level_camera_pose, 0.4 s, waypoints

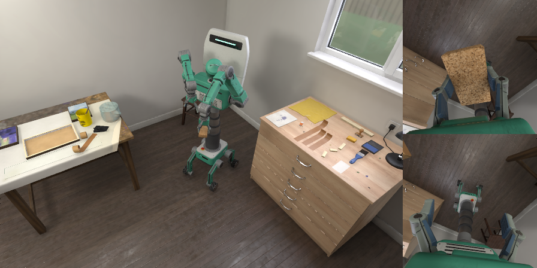R -73 1172 1658, -1 100 0, -79 0 61, 116. L 26 1236 1452, -1 100 0, -99 -1 17, 60. Base. Camera 2310, 0 66 76, 100 -1 0
R482793664499600500421500561116 L506809613499600500401499517060 B500500500

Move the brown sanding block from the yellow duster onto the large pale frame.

R481794663500600500421500561116 L506810612501600500401501517041 B585499390
